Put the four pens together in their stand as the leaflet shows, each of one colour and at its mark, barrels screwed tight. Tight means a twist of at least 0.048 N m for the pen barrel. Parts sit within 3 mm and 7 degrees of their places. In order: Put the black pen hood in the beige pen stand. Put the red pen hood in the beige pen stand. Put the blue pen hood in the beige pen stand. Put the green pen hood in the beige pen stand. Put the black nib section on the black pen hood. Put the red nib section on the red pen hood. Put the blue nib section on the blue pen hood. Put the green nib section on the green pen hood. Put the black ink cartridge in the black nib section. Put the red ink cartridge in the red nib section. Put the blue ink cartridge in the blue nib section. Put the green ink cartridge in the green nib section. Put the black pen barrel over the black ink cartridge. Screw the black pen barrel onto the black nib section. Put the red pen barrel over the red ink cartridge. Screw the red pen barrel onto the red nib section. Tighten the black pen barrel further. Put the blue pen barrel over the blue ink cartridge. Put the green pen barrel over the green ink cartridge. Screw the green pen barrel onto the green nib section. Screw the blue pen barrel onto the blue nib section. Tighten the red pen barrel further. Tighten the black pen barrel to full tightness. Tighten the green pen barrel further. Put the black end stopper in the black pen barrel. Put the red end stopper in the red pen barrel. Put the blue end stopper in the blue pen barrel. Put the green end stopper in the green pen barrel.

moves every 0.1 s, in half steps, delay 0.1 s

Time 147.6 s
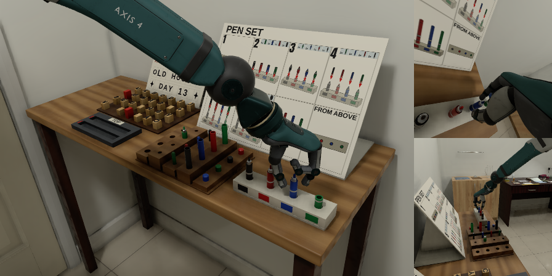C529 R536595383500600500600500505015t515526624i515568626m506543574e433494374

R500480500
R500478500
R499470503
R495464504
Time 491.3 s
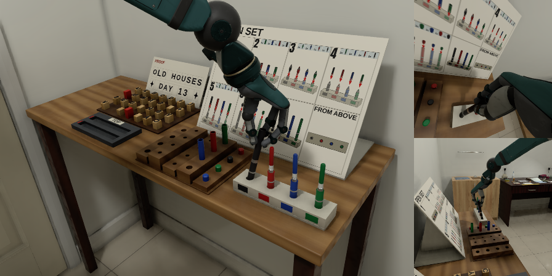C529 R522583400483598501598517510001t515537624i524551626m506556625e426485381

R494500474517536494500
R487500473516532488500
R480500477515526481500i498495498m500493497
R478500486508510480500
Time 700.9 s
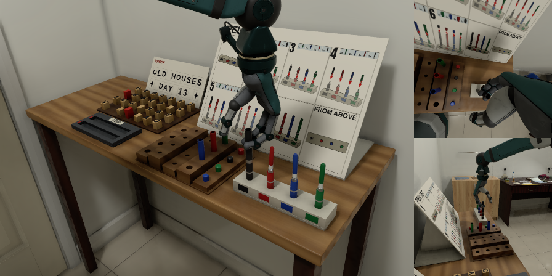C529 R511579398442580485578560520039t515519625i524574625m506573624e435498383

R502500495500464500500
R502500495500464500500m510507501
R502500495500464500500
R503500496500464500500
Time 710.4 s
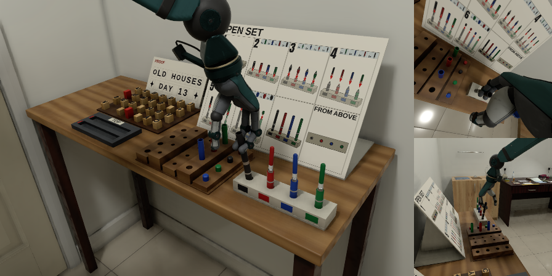C529 R506582395471592472581539544040t515519625i523572626m506576626e422481381

hold
Ri492502499
Rm507487497
hold
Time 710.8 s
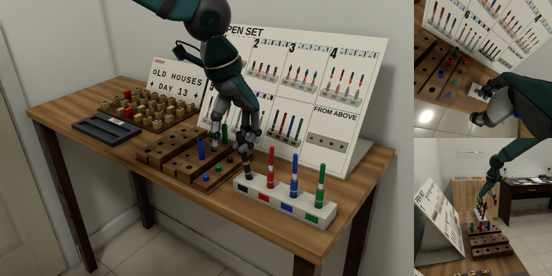C529 R506582395471592472581539544040t515519625i523573625m506576625e422481381

Ri492502500
Ri492503500m507486497
hold
hold
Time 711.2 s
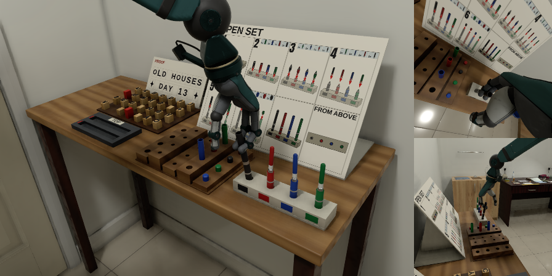C529 R506582395471592472581539544040t515519625i523573625m506575625e422481381

Ri492503500
Ri492504500
Rm506486497
R491508500500506504500
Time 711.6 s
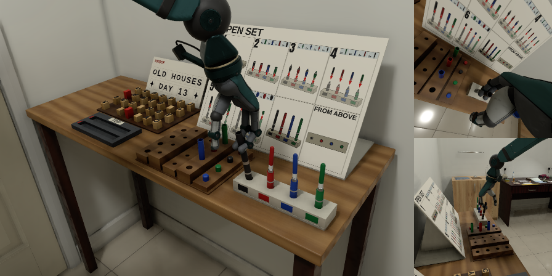C529 R506582395471592472581539544040t515519625i523573625m506575625e422481381

R490508503504520505500i492504500m506485497
R490508503507532505500
R490508503509536505500i492505500
R491508504509538505500
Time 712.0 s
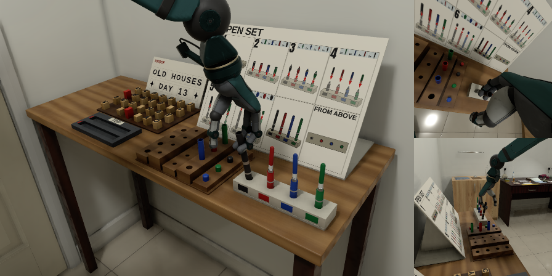C529 R506582396467592481587538532040t515519625i523573625m506575625e422481381

R491508504510538506500
R491508504507532505500
hold
hold
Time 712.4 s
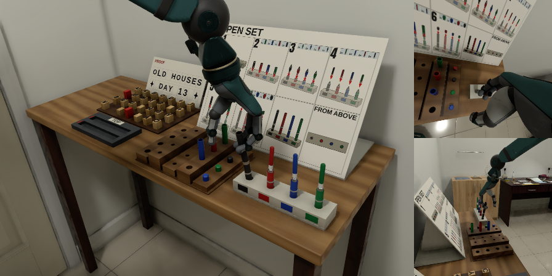C529 R506582397463593495592538514040t515519625i524574625m507575625e422481380

Ri491505500
hold
hold
hold
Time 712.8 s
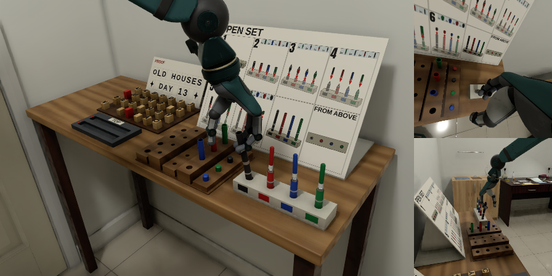C529 R505582397463593495592538513040t515519625i524574626m507575625e422481380

hold
hold
hold
Rm505486497
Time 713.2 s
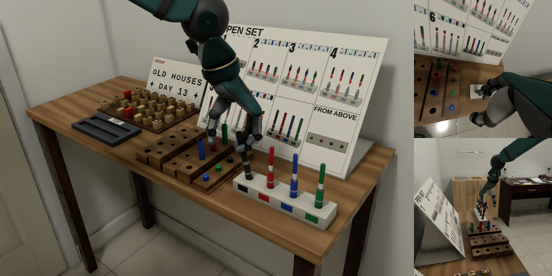C529 R505582397463593495592538513040t515519625i524574626m507574625e422481380

hold
hold
hold
hold
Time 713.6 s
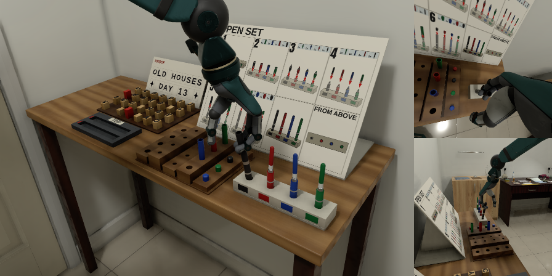C529 R505582397463593495592538513040t515519625i524575626m507574625e422481380

Rm504487497
Ri490504500
hold
Ri490503499
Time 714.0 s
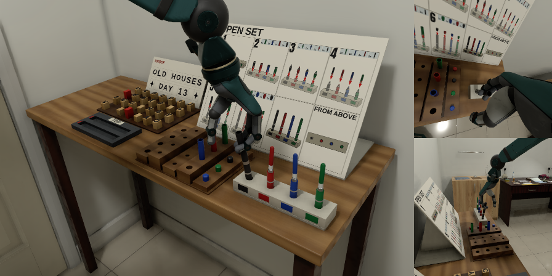C529 R505582397463593495592538513040t515519625i524575626m507573625e422481380

Ri490502499
Rm505489497
hold
Ri489501500
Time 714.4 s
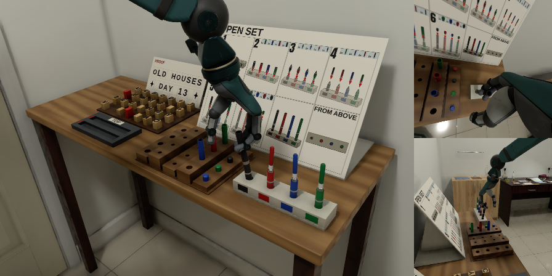C529 R505582398463593495592538514040t515519625i524576625m507573625e422481380

Ri489500500m504490497
Ri489499499
Rm505491497
hold
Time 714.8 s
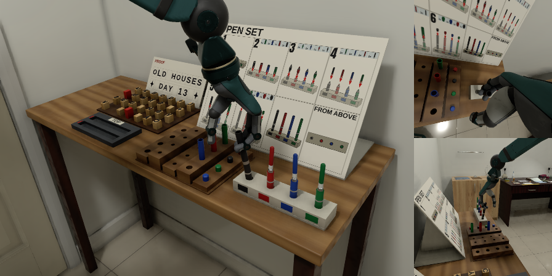C529 R505582398463593495592538513040t515519625i524576625m507572625e422481380

Ri490498500m505492498
hold
Ri490497499m505493498
hold
Rm505493498
Ri490496499m505494498
hold
Ri490495499
Rm505494499
Ri490494499m505495499
R493508495500506504500
R494508496504518505500m505495499
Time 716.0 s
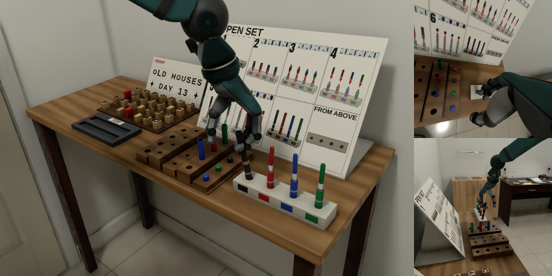C529 R505582398463593495592538513040t515519625i524576626m507573625e422481380

R492508497506526504500i490493499
R492508497507530505500m505496499
R492508497507532505500i491493499
R493508499507534505500i491492498
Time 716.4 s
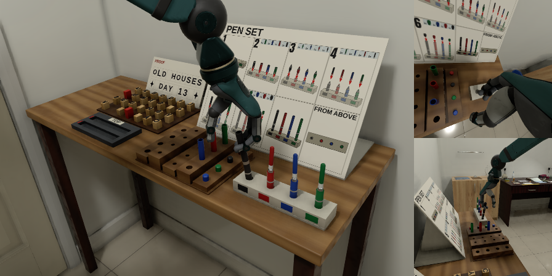C529 R505582399462592508592538496040t515519625i524576626m506574625e421480380

R493508499506528504500
R492506497504516505500
R492506497i491493498m506496500
hold
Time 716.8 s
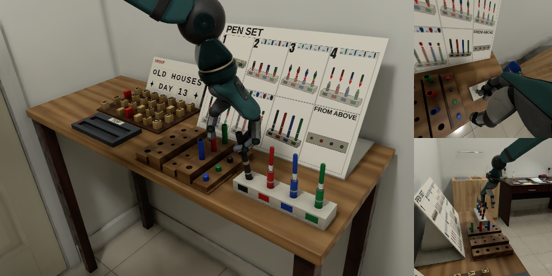C529 R505582400463592516591539486040t515519625i524575625m506574625e421480380

hold
hold
hold
hold
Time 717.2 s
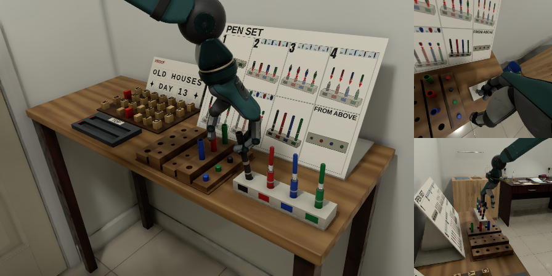C529 R505582400463592516591539486040t515519625i524575625m506574625e421480380

Ri491492499
Ri491492498
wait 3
Ri492491498
hold
Rm506496500
hold
hold
Rm507497500
hold
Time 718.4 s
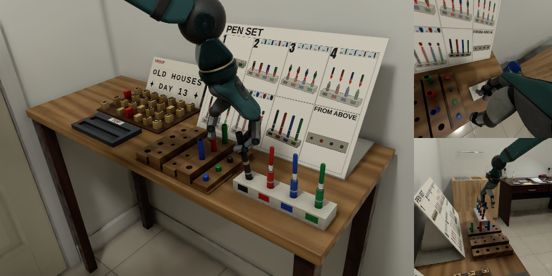C529 R505582400463592516591539486040t515519625i524575625m506574626e421480380

hold
hold
Rm507497499
Ri492490498
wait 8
Rm507498500
hold
Ri492489498
hold
hold
hold
hold
hold
hold
hold
Ri492489497
hold
hold
hold
hold
hold
hold
R492506497
hold
Rm507499500
Ri493490498
hold
hold
hold
R493506499504514503500
R493506499506528504500
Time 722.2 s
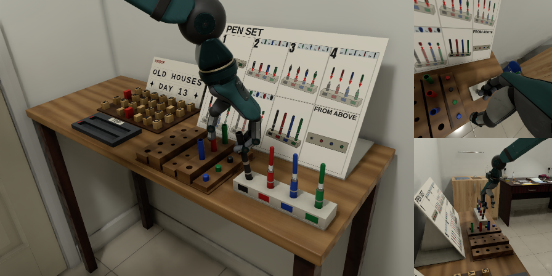C529 R505582399463592516591539486040t515519625i524574625m506574625e421480380

R494506501509532505500
R494506501509534505500
R495506503509534505500
R493504504508532503500
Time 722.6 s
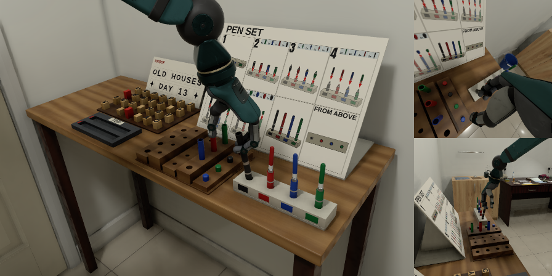C529 R506582400467590527586541470039t515519625i523572625m506575625e421479380

R492504502504520505500i493494498m507498500
R492504502502508504500i493495499
Ri493496499m507497500
hold
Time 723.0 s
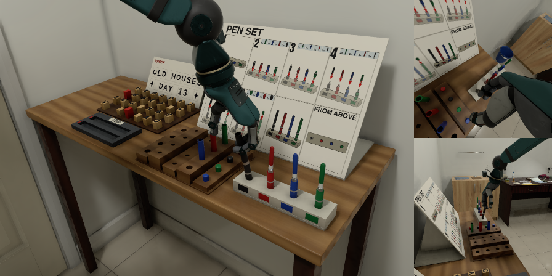C529 R506582401470589535581543460039t515519625i523571625m507575625e420479380

Ri493496499
Ri493497499
Rm507496500
Ri492498499
Rm506496500
Ri492499499
Rm506495500
Ri492499499
R493506499i492499499
Ri492500499m506494499
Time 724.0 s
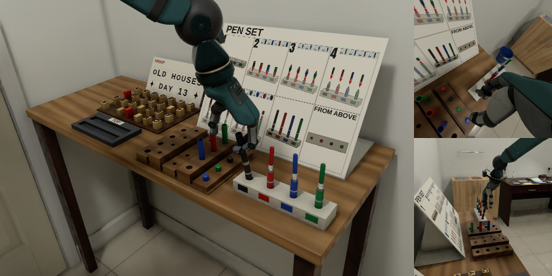C529 R506581401470589535581543460040t515519625i524573625m507576626e420479380

hold
hold
Ri492501500
hold
hold
Ri492502499m505494499
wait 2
Ri492502500m505493500
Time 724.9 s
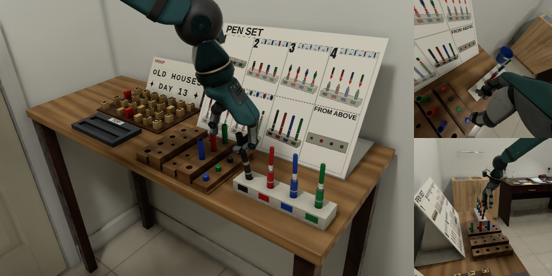C529 R506582401470589535581543460040t515519625i524573625m507575625e420479380

Ri492503500
Rm505493499
hold
Rm505492499
Ri492503500
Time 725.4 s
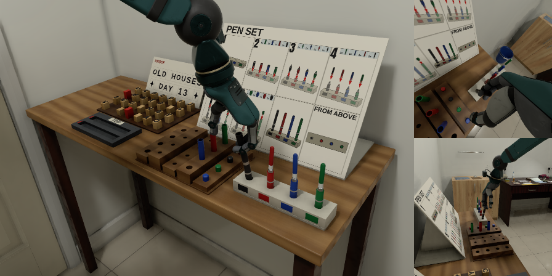C529 R506581401470589535581543460040t515519625i524573625m507575626e420479380

Ri492504500
hold
hold
Ri491504500m504492498
hold
hold
Ri491505500m504492499
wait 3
